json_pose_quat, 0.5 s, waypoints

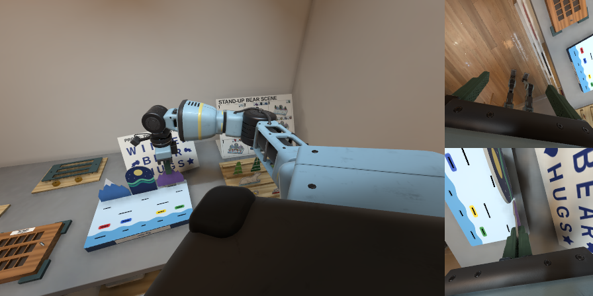R 516 -420 110, 0 0 -100, 70 -72 0, 2. L 494 125 331, 0 0 -100, 0 -100 0, 110. Base. Head -63 34. Camera 119 -79 536, 37 -74 -56, -89 -45 0
{"right": {"position": [0.516, -0.420, 0.110], "rotation": [0.001, -0.926, -0.377, -0.003], "gripper": 0.002}, "left": {"position": [0.494, 0.125, 0.331], "rotation": [0.001, 1.000, 0.000, 0.001], "gripper": 0.110}, "base": [0.000, 0.000, 0.000], "head": [-1.107, 0.594]}

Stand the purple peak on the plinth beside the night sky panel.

{"right": {"position": [0.516, -0.419, 0.097], "rotation": [0.001, -0.927, -0.376, -0.004], "gripper": 0.000}, "left": {"rotation": [0.000, 1.000, 0.000, 0.000]}}
